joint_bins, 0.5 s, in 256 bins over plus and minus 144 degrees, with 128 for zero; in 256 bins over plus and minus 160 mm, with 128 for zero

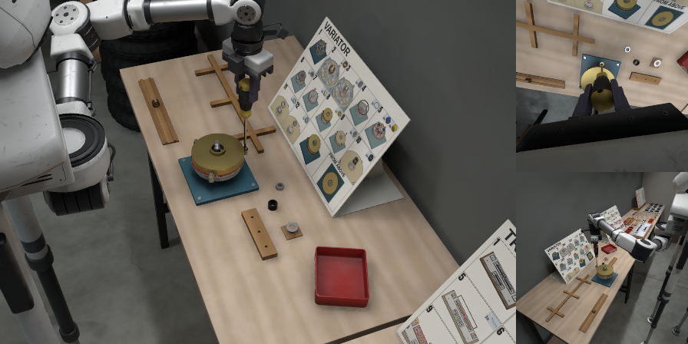R joints -84 103 76 107 73 99 129, 644 214 1084, 0 0 -100, 42 -91 0, 31. Torso joints 668. Base. Camera 248 -831 1982, 26 64 -72, 93 -36 3

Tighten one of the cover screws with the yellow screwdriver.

129 126 126 128 129 131 149 0 128 128 128 128
